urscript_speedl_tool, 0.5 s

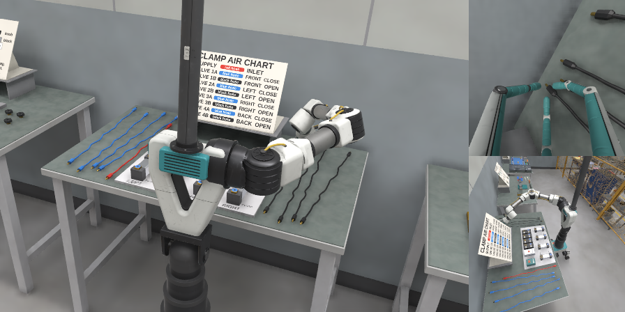R 385 935 1857, 30 64 71, -25 77 -59, 29, tips 0 -21 200, 18 10 200, -18 10 200. Base. Camera 1803, 2 48 87, 100 -5 0

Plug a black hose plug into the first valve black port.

speedl(in_tool([0.005, 0.009, 0.007, 0.00, 0.00, 0.00]), a=5)
rq_move(211)
set_thumb([0.000, 0.000, 0.000])
set_index([0.001, 0.004, -0.001])
set_middle([0.000, 0.000, 0.000])
set_base([0.000, 0.000, 0.000])
